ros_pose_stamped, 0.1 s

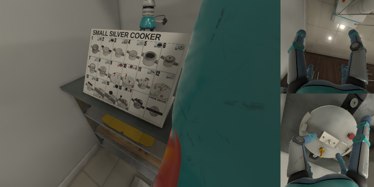R 386 -614 184, 0 0 -100, 16 99 0, 74, tips 0 -44 123, 93 0 111, 0 44 123, -90 0 114. L 301 298 151, 0 0 -100, -50 -87 0, 126, tips 0 73 123, 73 0 123, 0 -73 123, -73 0 123. Base. Head -60 38. Camera 119 -75 294, 39 -68 -62, -87 -50 0
right_pose: {position: {x: 0.3861, y: -0.6138, z: 0.1841}, orientation: {x: -0.083, y: -0.997, z: 0.001, w: 0.001}}
right_gripper: {position: 0.0744}
right_thumb: {thumb_x: 0.0000, thumb_y: -0.0437, thumb_z: 0.1234}
right_index: {index_x: 0.0930, index_y: 0.0000, index_z: 0.1114}
right_middle: {middle_x: 0.0000, middle_y: 0.0441, middle_z: 0.1234}
right_ring: {ring_x: -0.0901, ring_y: 0.0000, ring_z: 0.1137}
left_pose: {position: {x: 0.3012, y: 0.2978, z: 0.1508}, orientation: {x: -0.966, y: 0.258, z: 0.000, w: 0.001}}
left_gripper: {position: 0.1261}
left_thumb: {thumb_x: 0.0000, thumb_y: 0.0727, thumb_z: 0.1231}
left_index: {index_x: 0.0728, index_y: 0.0000, index_z: 0.1231}
left_middle: {middle_x: 0.0000, middle_y: -0.0728, middle_z: 0.1231}
left_ring: {ring_x: -0.0728, ring_y: 0.0000, ring_z: 0.1231}
base: {forward: 0.0000, left: 0.0000, turn_left: 0.000}
head: {pan: -1.046, tilt: 0.662}

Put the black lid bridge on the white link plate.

right_pose: {position: {x: 0.3800, y: -0.6266, z: 0.1891}, orientation: {x: -0.141, y: -0.990, z: 0.001, w: 0.001}}
right_thumb: {thumb_x: 0.0000, thumb_y: -0.0430, thumb_z: 0.1234}
right_index: {index_x: 0.0965, index_y: 0.0000, index_z: 0.1080}
right_middle: {middle_x: 0.0000, middle_y: 0.0438, middle_z: 0.1234}
right_ring: {ring_x: -0.0933, ring_y: 0.0000, ring_z: 0.1107}
left_pose: {position: {x: 0.3015, y: 0.2978, z: 0.1507}, orientation: {x: -0.966, y: 0.258, z: 0.000, w: 0.001}}
base: {forward: 0.0001, left: 0.0000, turn_left: 0.001}
head: {pan: -1.044, tilt: 0.663}
